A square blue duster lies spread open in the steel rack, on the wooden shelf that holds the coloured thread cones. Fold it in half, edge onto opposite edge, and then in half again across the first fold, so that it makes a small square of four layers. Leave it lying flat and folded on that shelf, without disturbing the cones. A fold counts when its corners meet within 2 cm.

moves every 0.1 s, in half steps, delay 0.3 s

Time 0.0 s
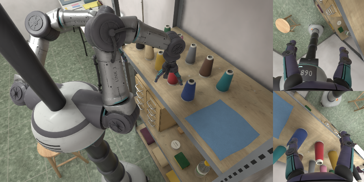C550 R521620358500600500405500531083t500450596i508549597m492549597e475553339 L467607383500600500595500470083t500550596i508451597m492451597e412568382

hold
R508500488t500504500i500496500m500496500 L510510490496500492500t500496500i500504500m500504500
R519502473t500507500i500493500m500493500e510500504 L525528477491500478500t500493500i500507500m500507500
R527504463t500510500i500490500m500490500e514504508 L537542469487498470500t500490500i500510500m500510500
R531504459t500511500i500490500m500490500e518504509 L539544469487498466500t500489500i500511500m500511500
R531504459t500509500e522504507 L539544467487498466500t500491500i500511500m500511500
R531502459t500508501i500493501m500493501e524502507 L539544467487498466500t500493500i500511500m500511500
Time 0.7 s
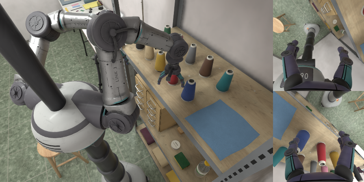C550 R524621354500600500405500531077t500455596i508544597m492544597e476553339 L471611379511599496595489470077t500545596i508456597m492456597e411569383

R533504461t500495500i500500499m500500499e528504507 L539546467487498466500t500494500i500504500m500504500
R535506463t500496499i500498499m500498499e532506509 L539546467485500465500t500495500i500504500m500504500
R535508465t500500499i500499499m500499499e534508509 L539546467485500467500t500499500i500501500m500501500
R537508467t500504499e536510509 L539544467487498468500t500493500i500511499m500511499
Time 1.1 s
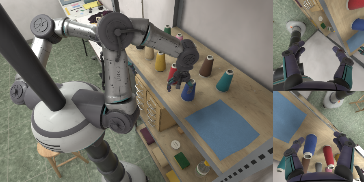C550 R531621346500600500405500531058t500466597i508535598m492535598e481554340 L480621373535593487589463474054t500535596i508469597m492469597e411574387

R537510469t500515500i500489500m500489500e538512511 L539544467487498466500t500502500i500501500m500501500
R537510473t500526496i500480498m500480498e540514511 L539544465487498466500t500499500
R535510477t500499500i500501500m500501500e536514509 L537540465487498468500t500500499i500497500m500497500e550470454
R529510483e530514507 L527532467487502474500
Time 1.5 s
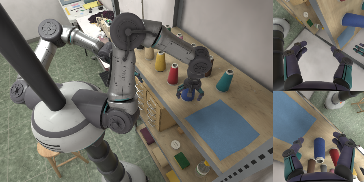C550 R539623339500600500405500530058t500465596i508533597m492533597e488555342 L489631366556580479577440479044t500530597i508474597m492474597e413579390

R527508485t500486501e526514507 L519524477489502480500e576442385
R527508485e530514503 L521522483491498476500e558490432
R533510483 L529530479489498470500e536542501
R537514483 L531536473487498466500e525574541
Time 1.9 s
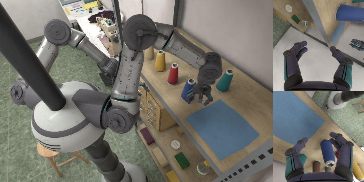C550 R546626334500600500405500530049t500470596i508529597m492529597e496558344 L496639358571564472563424485046t500529596i508472597m492472597e424574380

R539514481 L533538471487498466500e518592549
R541514479 L533538467487498466500e515604543
R541514477 L531538463487498466500e511612532
R539512479 L531538465487498466500e509624520
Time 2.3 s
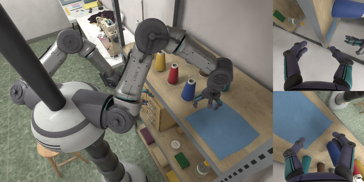C550 R553628331500600500405500531055t500466596i508533597m492533597e503561344 L502645354584545468545411493046t500529596i508472597m492472597e433579375

R539512481 L533538467487500466500e504628506
R533512485 L525532473489500474500e498606496
R516506491 L513518484e498554494
L502504496498500496500e498516498
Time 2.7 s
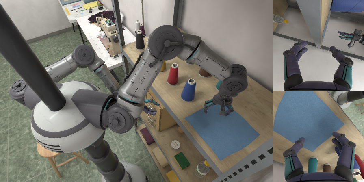C550 R562631326500600500405500530055t500466596i508533597m492533597e512564340 L509653346592519466521402503046t500529596i508472597m492472597e436603382

hold
hold
hold
R504538500
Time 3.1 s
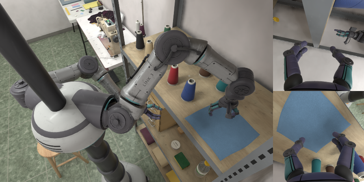C550 R565632325500600500405500531055t500466596i508533597m492533597e516566338 L512656344593509466512401506046t500529596i508472597m492472597e435617382

R508574500
R510582500
R508570500
R502550500
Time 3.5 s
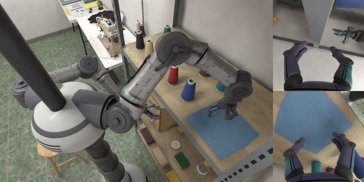C550 R565638325500600500405500531055t500466596i508533597m492533597e517568339 L512656344593509466512401507046t500529596i508472597m492472597e435617382

R498532500
R496516500
R494504502
R488502504
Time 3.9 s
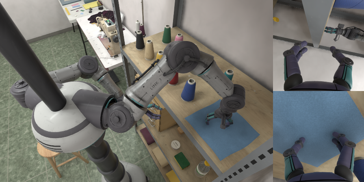C550 R567651325500600500405500531055t500466596i508533597m492533597e523575339 L512656344593509466512401507046t500529596i508472597m492472597e435617382

R478502507
R468502511500500502500i500501501m500501501
R459502515i500502501m500502501
R457502515e478478505
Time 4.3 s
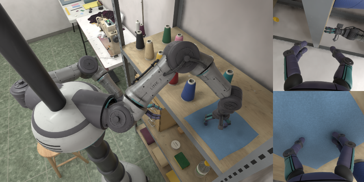C550 R565652325500600500405500531055t500466596i508532596m492532596e523575339 L512656344593509466512401507046t500529596i508472597m492472597e435617382

R455502514i500502500
R455502514m500502500
R457502515i500502500
R462502513t500501500m500502500
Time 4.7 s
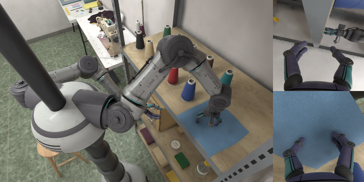C550 R557652328499600500405499531056t500466596i508533597m492533597e519572341 L512656344593509466512401507046t500529596i508472597m492472597e435617382

R468502511
R480502507m500502500
hold
hold
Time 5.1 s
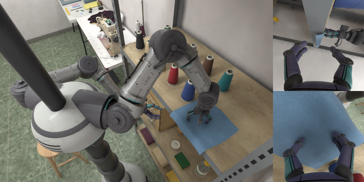C550 R549652331499600500405499531056t500466596i508533597m492533597e514568343 L512656344593509466512401507046t500529596i508472597m492472597e435617382

hold
hold
hold
hold
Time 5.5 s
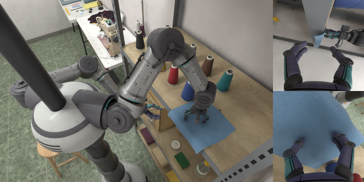C550 R547652332499600500405499531056t500466596i508533597m492533597e513567343 L512656344593509466512401507046t500529596i508472597m492472597e435617382

Rt500501500 Le494512504
L500500498e476534513
Le468552513
Le466558509
Le466556503
R500502500i500500499m500501500 L504500500e474552495
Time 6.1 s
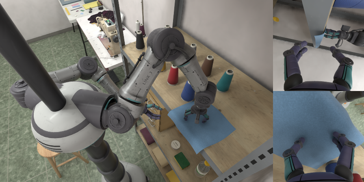C550 R547652332499600500405499531056t500466596i508534597m492534597e513567343 L512656344594509466512401507046t500529596i508472597m492472597e433620383

R502502502 L518498499502500496500e491540484
R506502504500502500500 L532498497504500494500
R508502506500504500500 L538498497504500494500
R506502506i500500501 L534498495502500494500
